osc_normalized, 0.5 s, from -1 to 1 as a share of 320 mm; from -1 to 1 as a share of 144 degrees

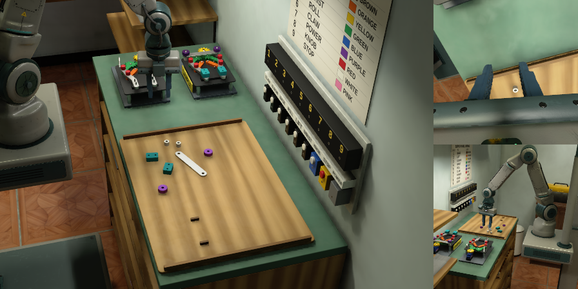R 437 56 110, 0 0 -100, 98 -20 0, 38. Base. Camera 127 -1375 1038, 26 76 -60, 95 -30 3

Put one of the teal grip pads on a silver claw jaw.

[-0.058, -0.433, -0.071, 0.002, 0.000, -0.063, 0.32, 0.000, 0.000, 0.000]
